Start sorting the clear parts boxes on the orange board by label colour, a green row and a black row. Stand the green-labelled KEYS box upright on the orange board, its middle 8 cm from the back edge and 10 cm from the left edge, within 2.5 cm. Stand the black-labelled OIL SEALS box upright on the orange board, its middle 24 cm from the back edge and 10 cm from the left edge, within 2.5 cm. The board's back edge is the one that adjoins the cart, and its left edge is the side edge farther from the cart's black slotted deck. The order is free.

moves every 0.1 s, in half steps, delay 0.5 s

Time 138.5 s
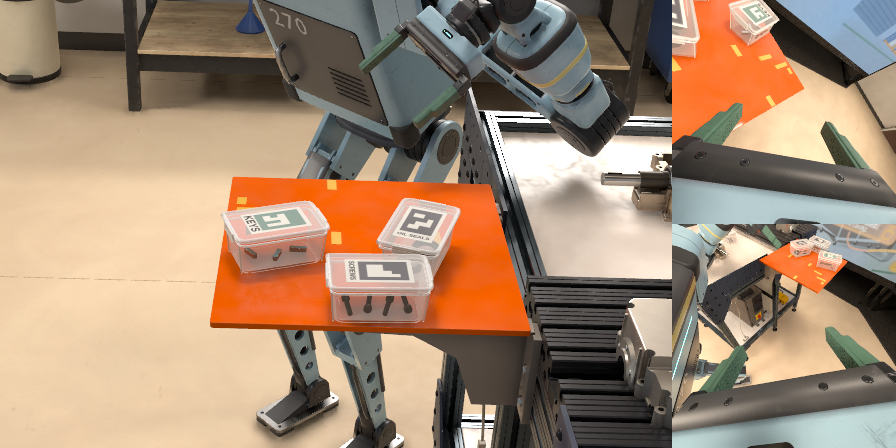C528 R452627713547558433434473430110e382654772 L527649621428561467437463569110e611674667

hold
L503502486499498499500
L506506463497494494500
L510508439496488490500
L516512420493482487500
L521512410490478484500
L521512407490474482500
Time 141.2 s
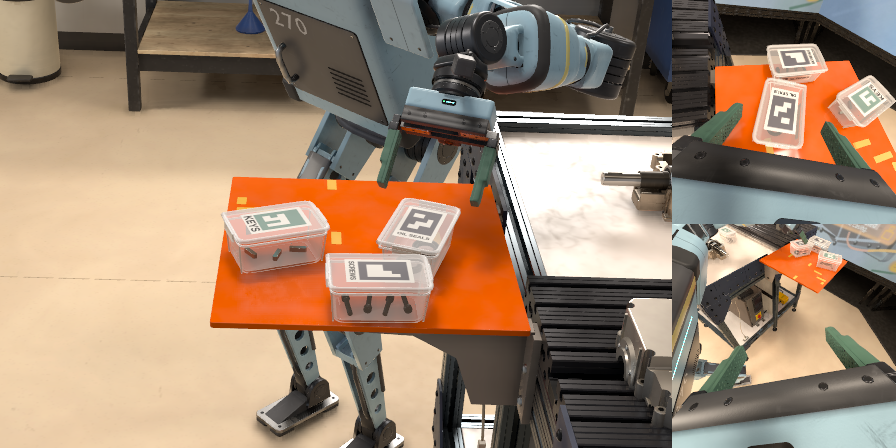C528 R452627713547558433434473430110e382654772 L538658564475568431406500534110e606645653

L496520490
L499512496
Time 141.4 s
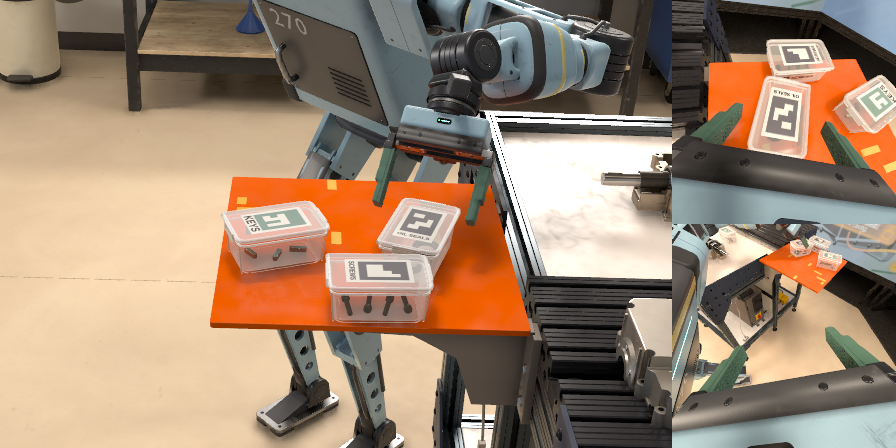C528 R452627713547558433434473430110e382654772 L537664561476568431405500532110e605643652

hold
hold
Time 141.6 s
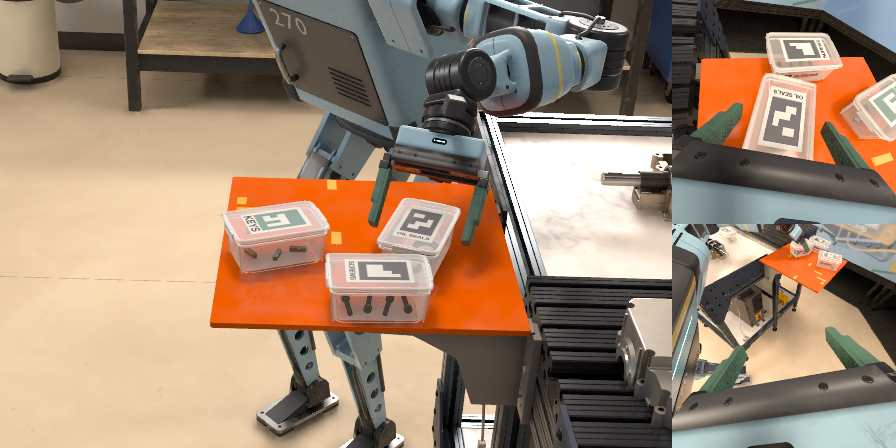C528 R452627713547558433434473430110e382654772 L536669558477568431405500532110e604641651

hold
L500498500500500500462
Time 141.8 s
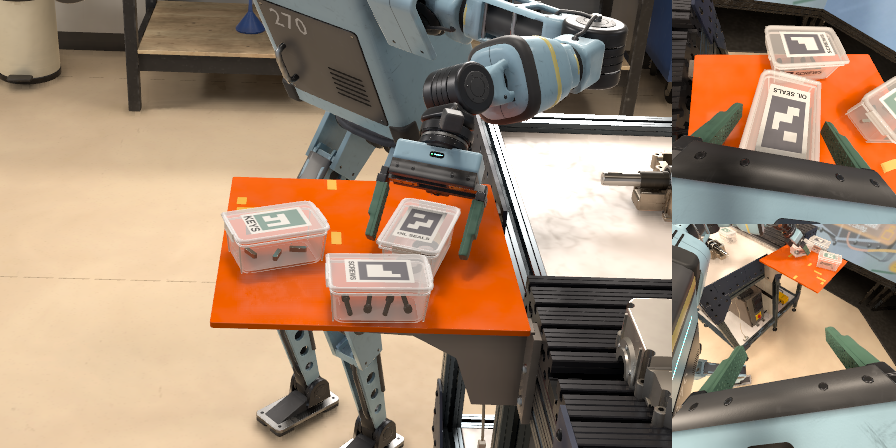C528 R452627713547558433434473430110e382654772 L535672557477568431405500532110e603640650

hold
L500500500
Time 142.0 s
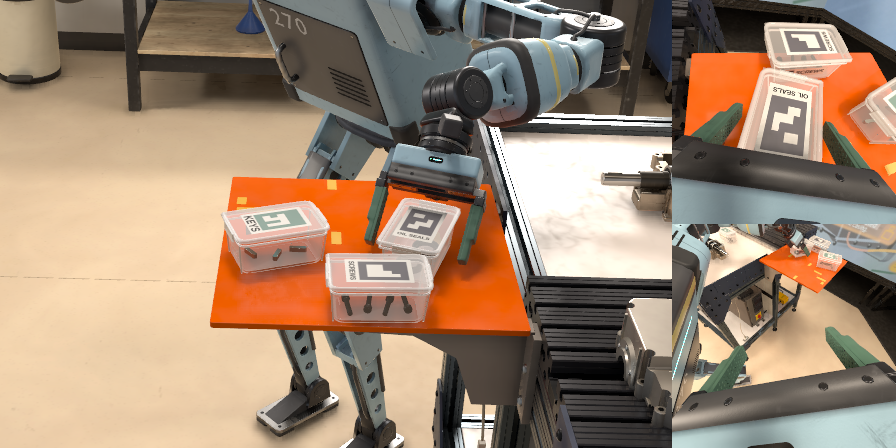C528 R452627713547558433434473430110e382654772 L535673556477568431405500532110e603639650

hold
hold
hold
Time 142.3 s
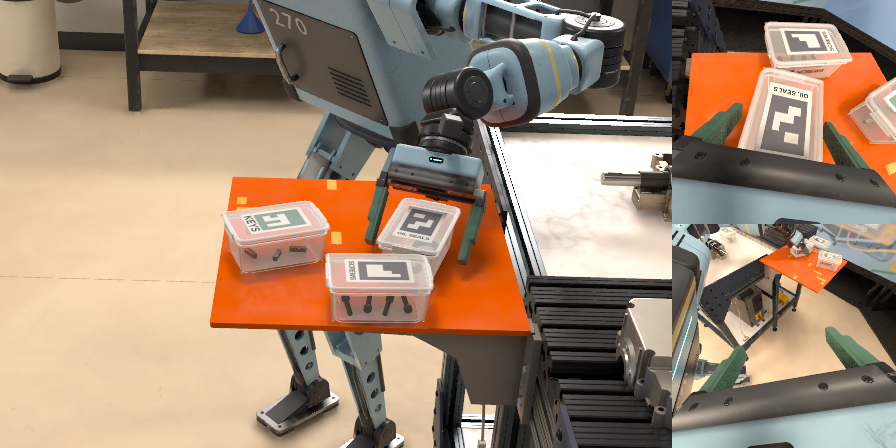C528 R452627713547558433434473430110e382654772 L535673556477568431405500532110e603640650

L499488501500502500500
L496466501500506500492
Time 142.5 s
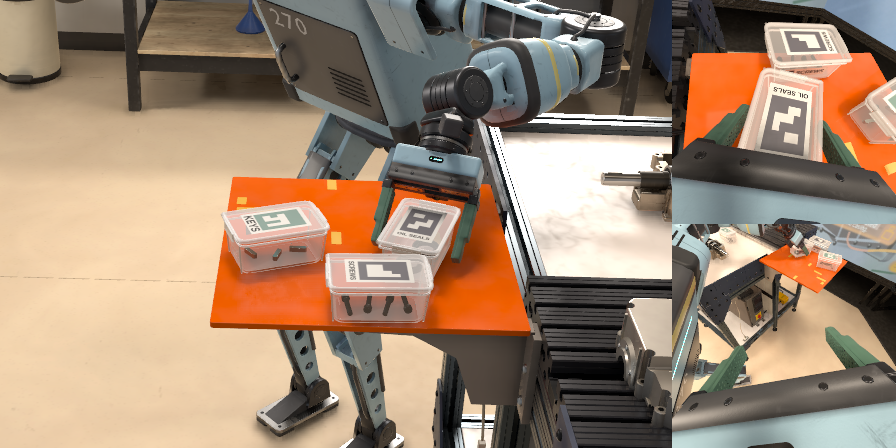C528 R452627713547558433434473430110e382654772 L535673556477568431405500532086e603640650

L491442506500516500500
L486430511500526500500
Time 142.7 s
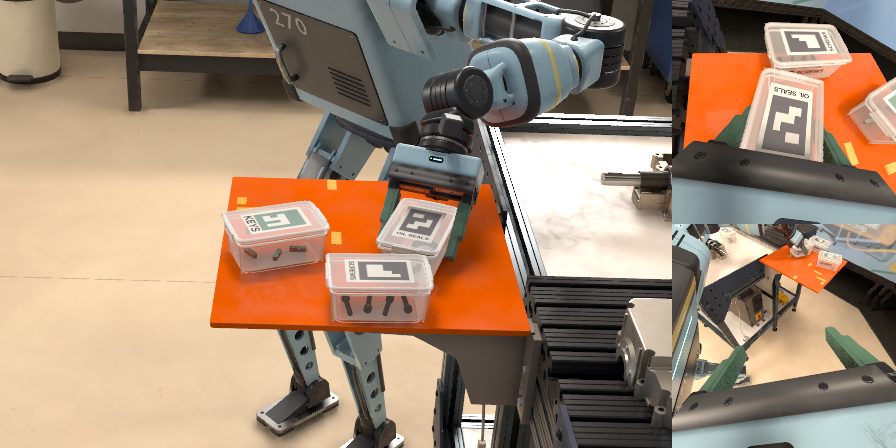C528 R452627713547558433434473430110e382654772 L535673556476568431405500532077e603640650

L476430521500532500500
L467438529500534500500
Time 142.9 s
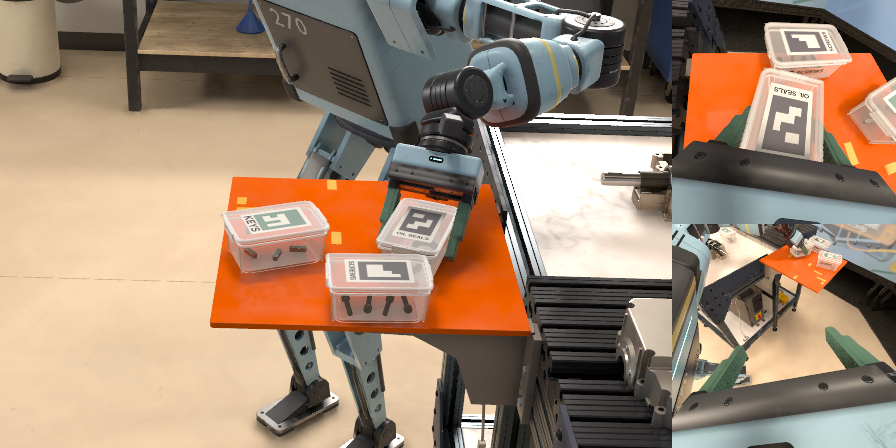C528 R452627713547558433434473430110e382654772 L535673556476568431405500532077e603640650

L460452536500536500500
L454468545500536500500
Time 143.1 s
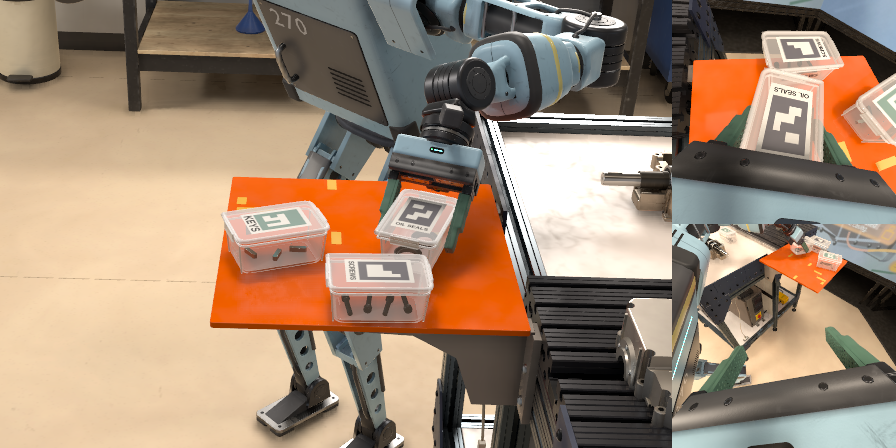C528 R452627712547558433434473430110e382654772 L535668557474568432406500535077e603639650

L450482549500536500500
L449492550500538500500
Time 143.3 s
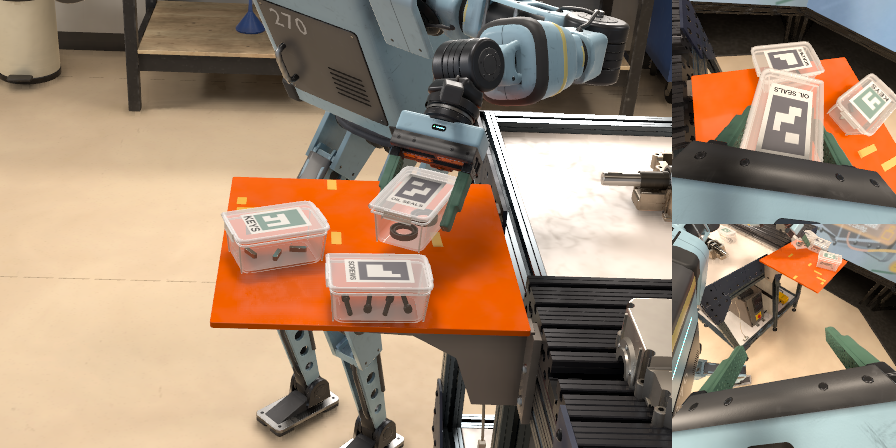C528 R452627713547558433434473430110e382654772 L533660558466568435411499545077e603639650

L450496552500538500500
L450498552500536500500
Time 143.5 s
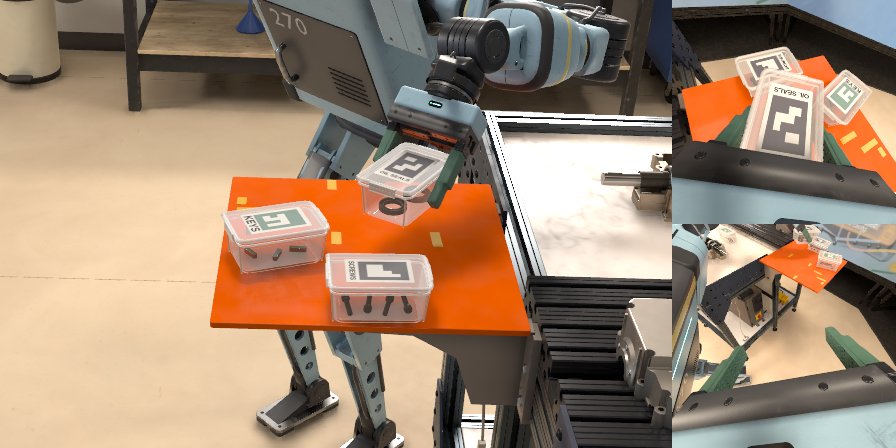C528 R452627713547558433434473430110e382654772 L529654562458568440418500557077e603637650

L447504555500536500500
L447514557501536501500
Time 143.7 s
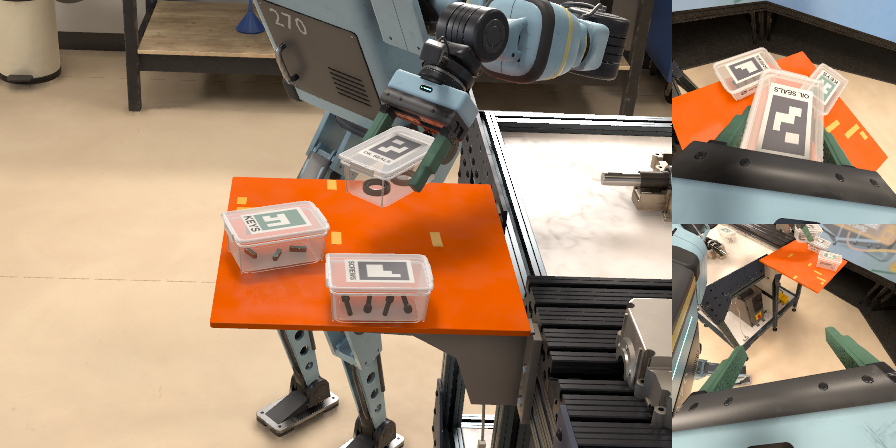C528 R452627713547558433434473430110e382654772 L524651567451568446426500567077e603637650

L456532549501534501500
L470556535500532500500
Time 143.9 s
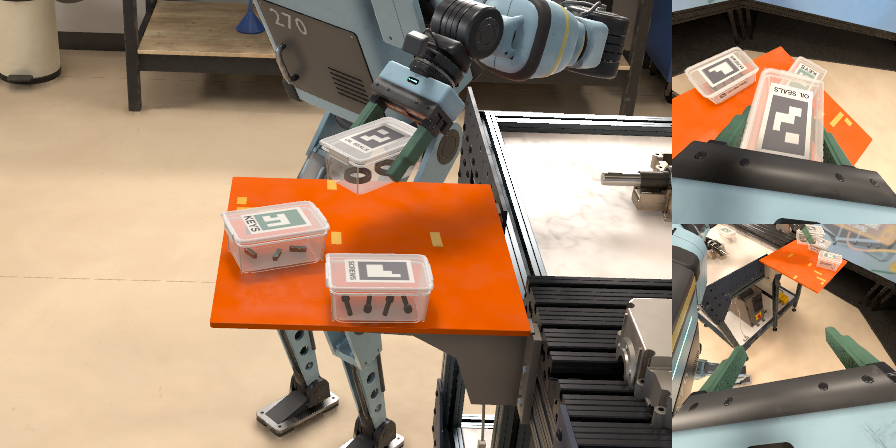C528 R452627713547558433434473430110e382654772 L518651573444568454437500577077e603636650

L484568521500524500500
L494568508
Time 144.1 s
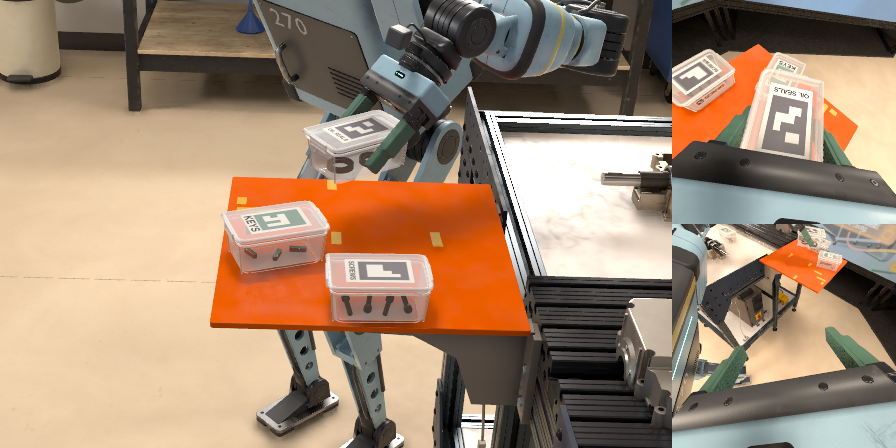C528 R452627713547558433434473430110e382654772 L512651579438568462448500585077e602635650

L500556503
L501542501
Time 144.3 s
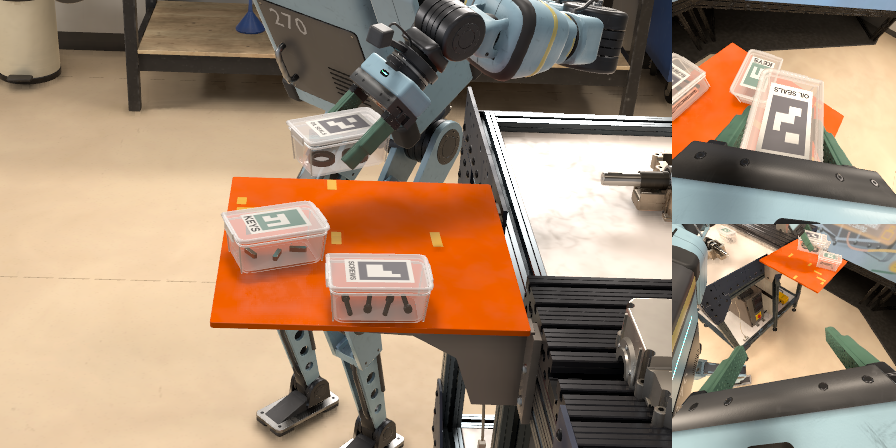C528 R452627713547558433434473430110e382654772 L507653585433568471460500591077e602634649

L500524500
L500510500
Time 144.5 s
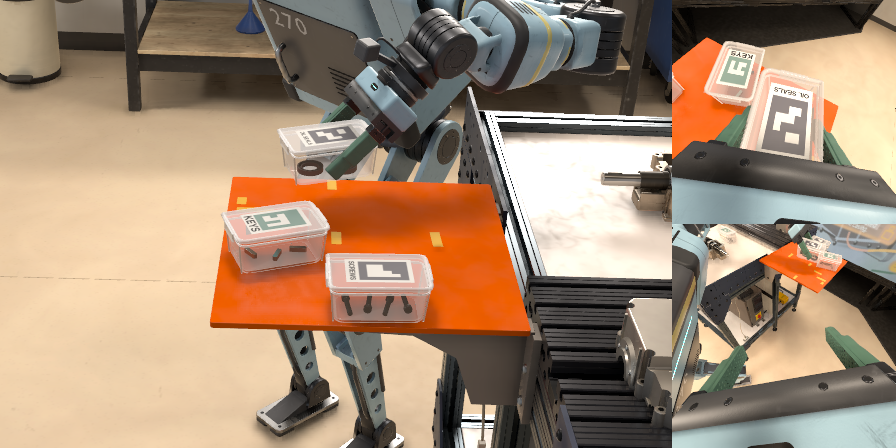C528 R452627713547558433434473430110e382654772 L504660588430568478470500595077e601635649

hold
hold
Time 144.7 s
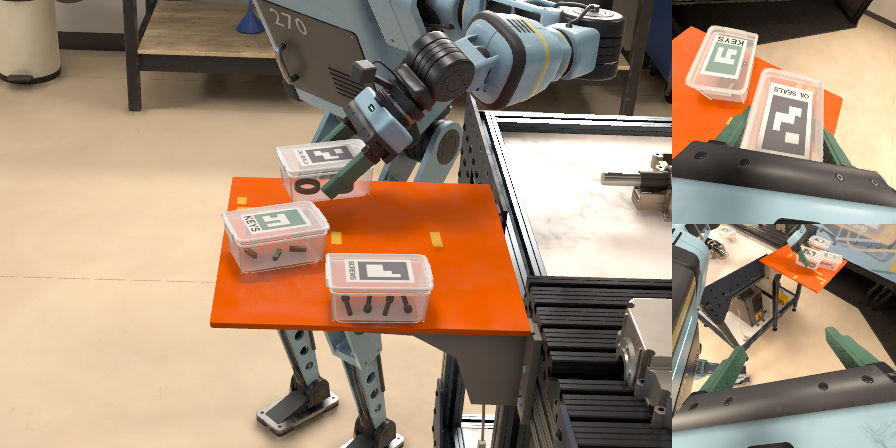C528 R452627713547558433434473430110e382654772 L504667588430568480472500596077e602636649

hold
L500502500
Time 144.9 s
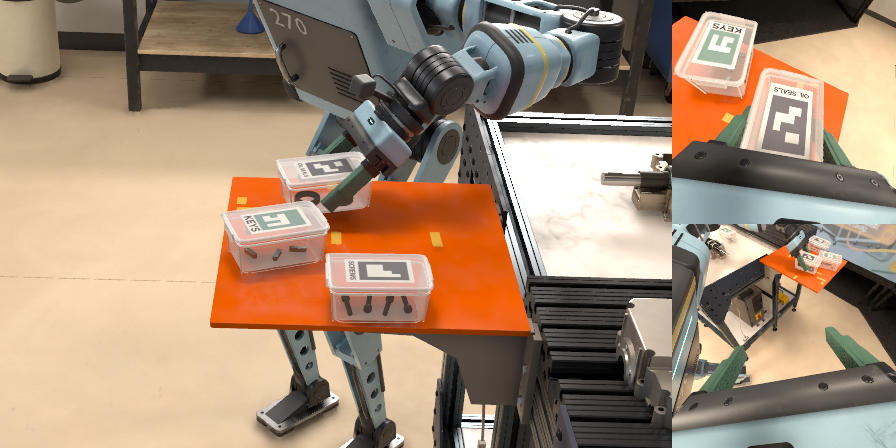C528 R452627713547558433434473430110e382654772 L504671588430568480472500596077e602638649

L500506500
L500510500
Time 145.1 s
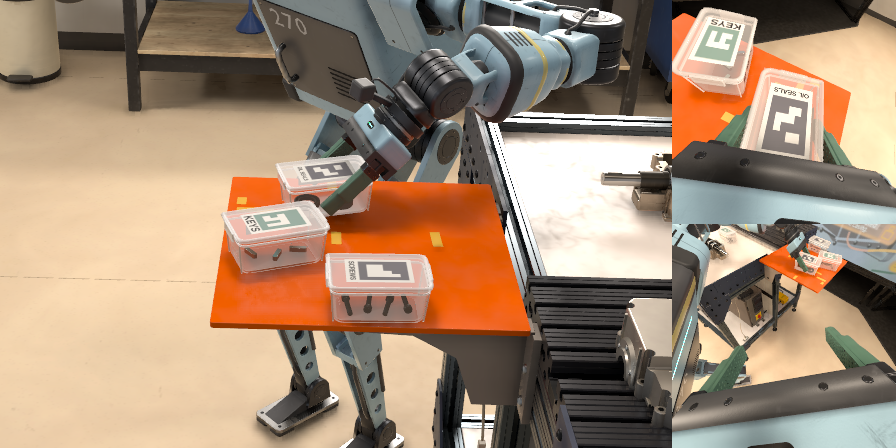C528 R452627713547558433434473430110e382654772 L504671588430568480472500596077e602638649

L500510500
L500510500
L500512500
L500500500
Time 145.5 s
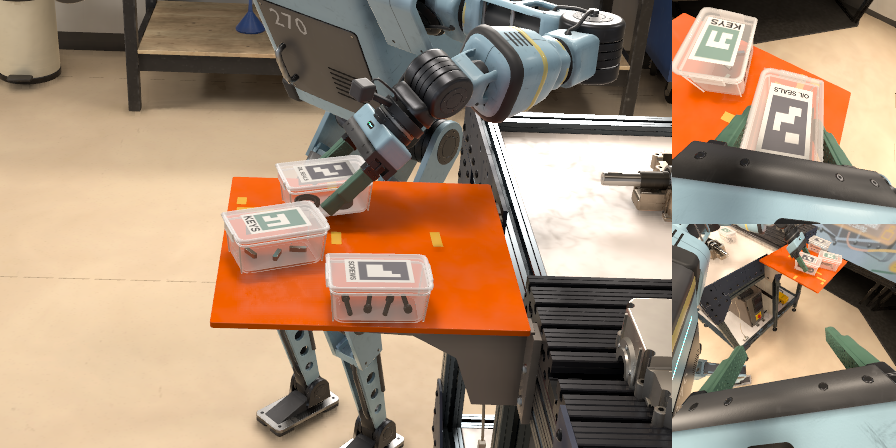C528 R452627713547558433434473430110e382654772 L504672588430568480472500596077e602638649

L500498500
hold
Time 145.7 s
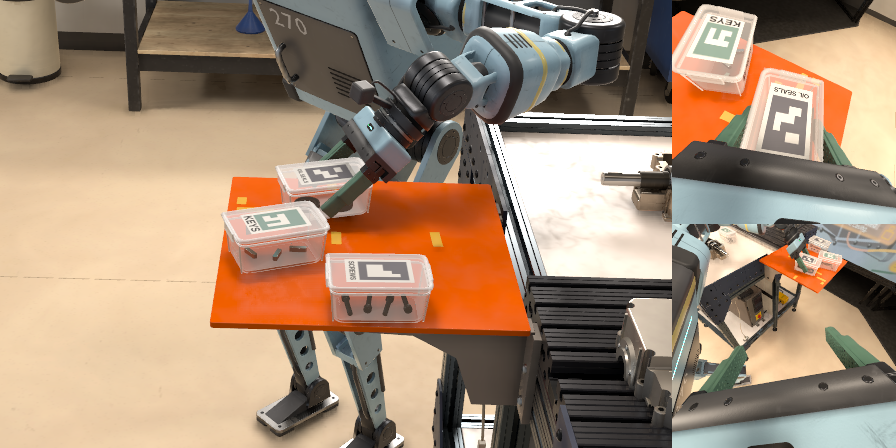C528 R452627713547558433434473430110e382654772 L504673588430568480472500596077e602638649

hold
hold
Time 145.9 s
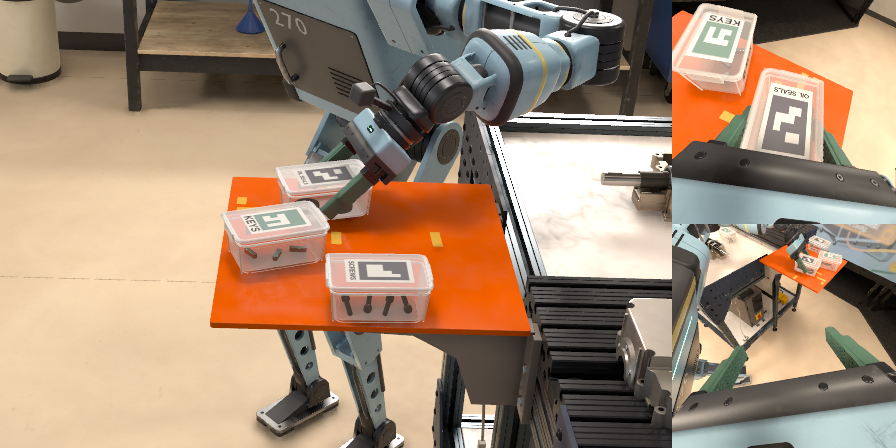C528 R452627713547558433434473430110e382654772 L504673588430568479472500596077e602638649

hold
L500500500500500500533
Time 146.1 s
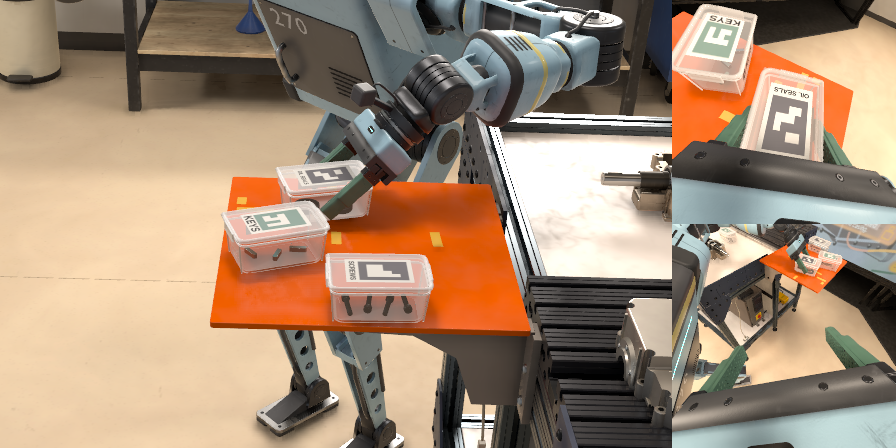C528 R452627713547558433434473430110e382654772 L504673588429568479472500596077e602639650

hold
hold
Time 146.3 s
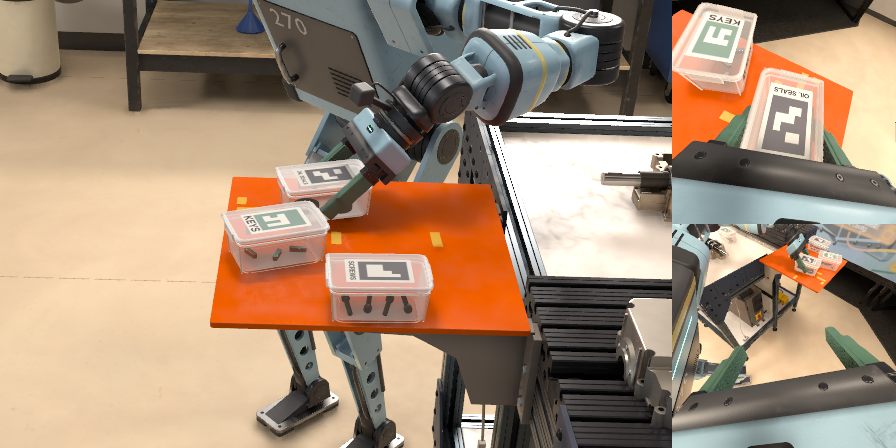C528 R452627712547558433434473430110e382654772 L504673588430568480472500596077e602638649

hold
hold
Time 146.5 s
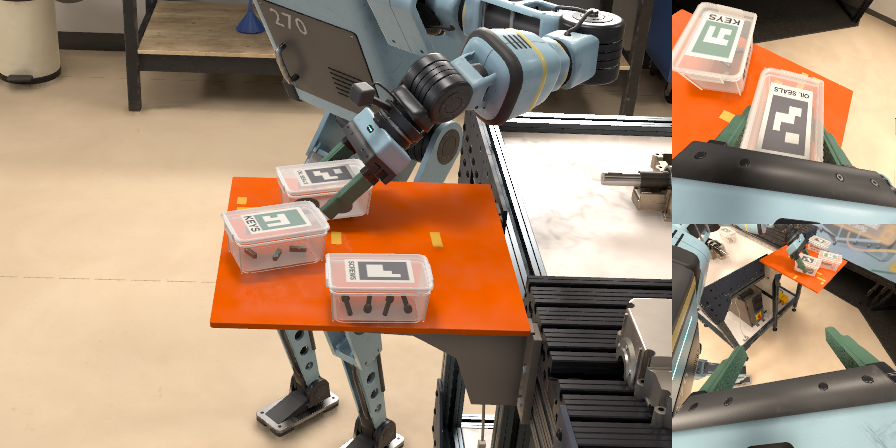C528 R452627713547558433434473430110e382654772 L504673588430568480472500596077e602638649

hold
L500488500
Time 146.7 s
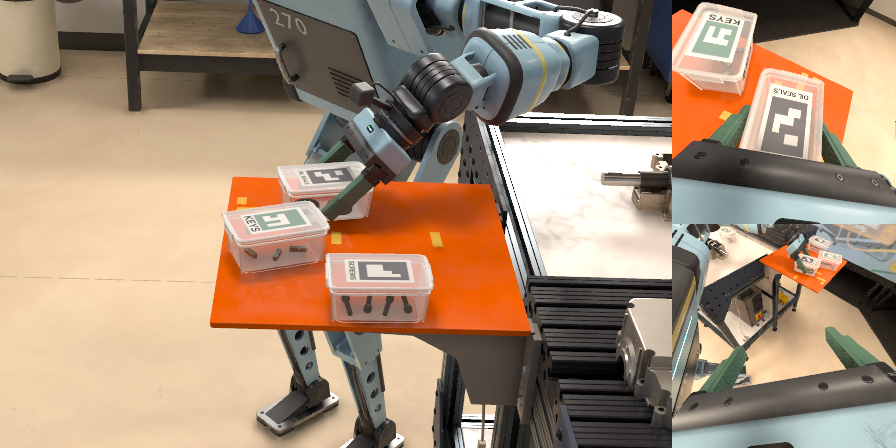C528 R452627713547558433434473430110e382654772 L504673588430569480472500596093e602638649

L503468500
L506444497
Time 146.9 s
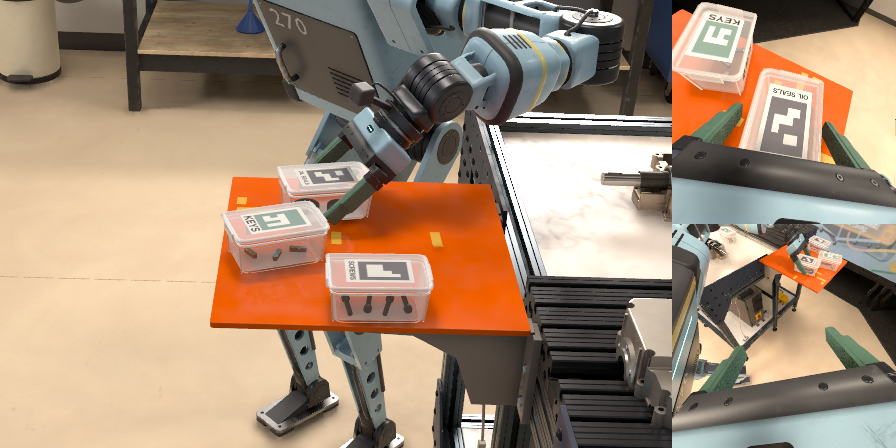C528 R452627713547558433434473430110e382654772 L504673588430569480472500596110e602638649

L506426492
L497428472499498501500
L485444439500494503500
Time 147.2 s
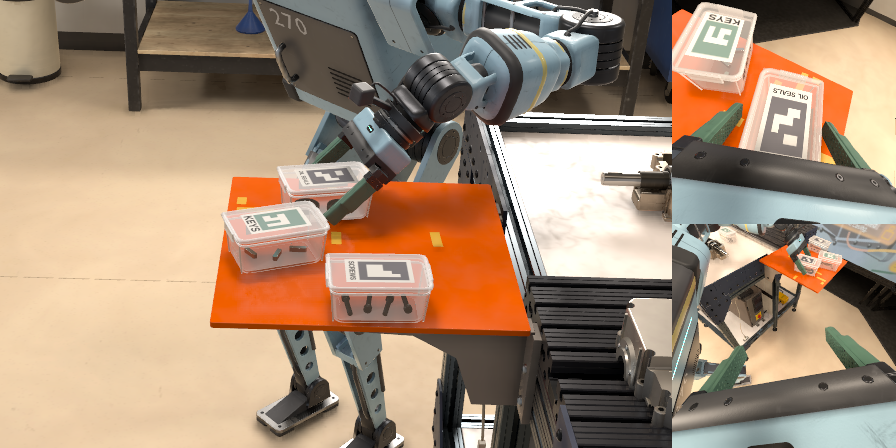C528 R452627713547558433434473430110e382654772 L504673588430569480472500596110e602638649

L478464421501492501500
L477478416500492500500
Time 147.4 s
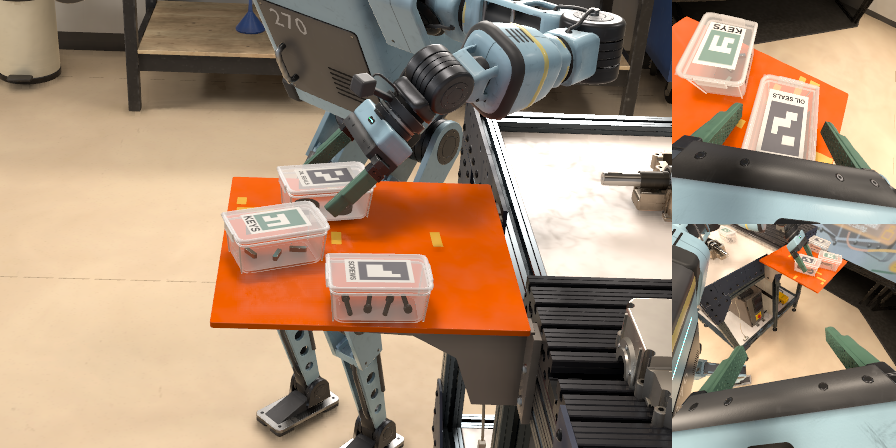C528 R452627713547558433434473430110e382654772 L504668588430568480472500596110e602638649

L480488425499494501500
L482492436499496501500
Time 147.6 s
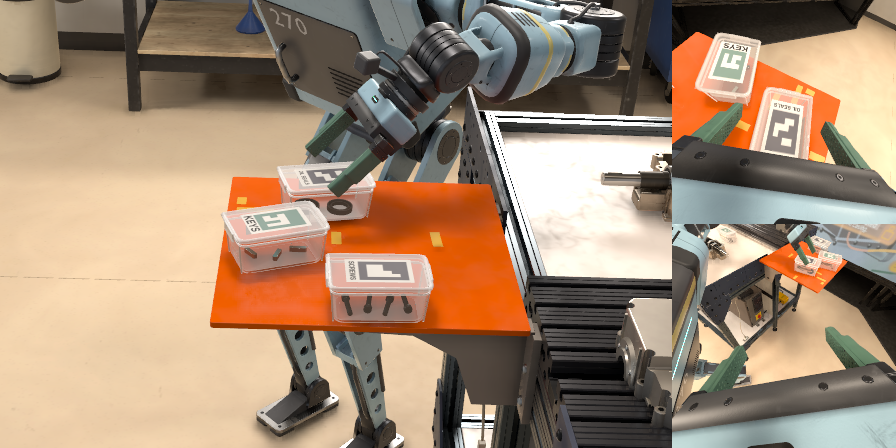C528 R452627713547558433434473430110e382654772 L505660587430568480472500596110e602636649

L486494449499496501500
L488496462
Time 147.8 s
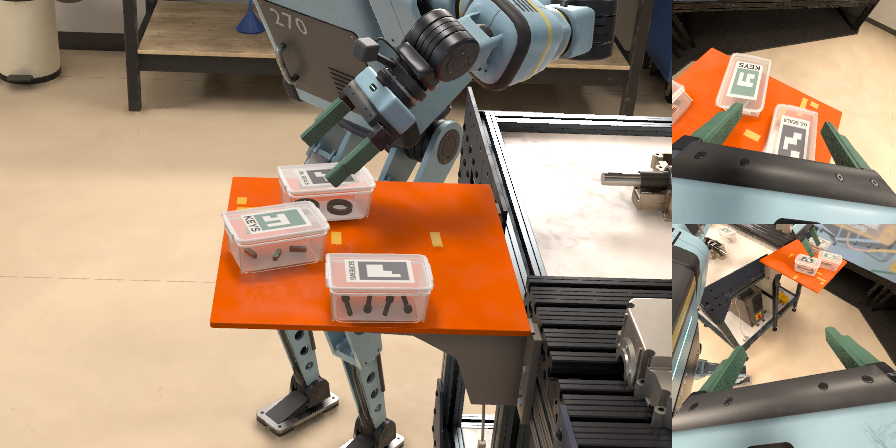C528 R452627713546558433434473430110e382654772 L502654580429567478470499595110e597629647

L493498476
hold
